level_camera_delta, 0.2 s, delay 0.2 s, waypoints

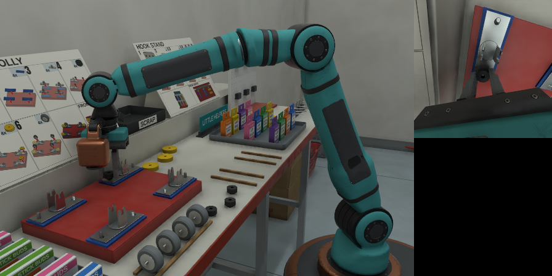R -269 388 943, 0 100 -1, 100 0 -1, 27. Base. Camera 447, -1 30 95, 100 2 0

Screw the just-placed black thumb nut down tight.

R500500500500546500514 B500500500
